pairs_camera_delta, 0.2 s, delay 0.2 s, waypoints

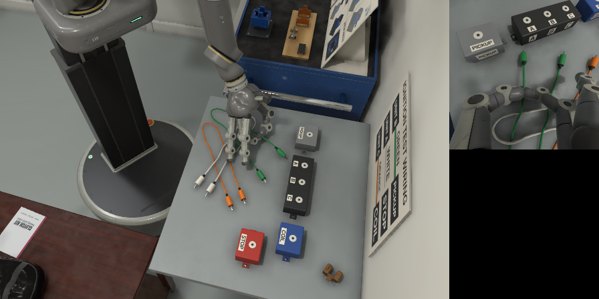R 109 -35 1165, 40 80 44, -67 59 -45, 0, tips 0 -11 157, 30 105 171, 0 6 159, -30 110 169. Base. Camera 976, -2 -55 -83

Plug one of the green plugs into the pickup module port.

position x=-8 y=-1 z=+13 rotation rx=+0.9 ry=+0.5 rz=+0.4 thumb thumb_x=+0 thumb_y=+16 thumb_z=-11 index index_x=+0 index_y=-7 index_z=+4 middle middle_x=+0 middle_y=-25 middle_z=-18 ring ring_x=+0 ring_y=-5 ring_z=+3 | base forward=+0 left=+0 turn_left=+0.0
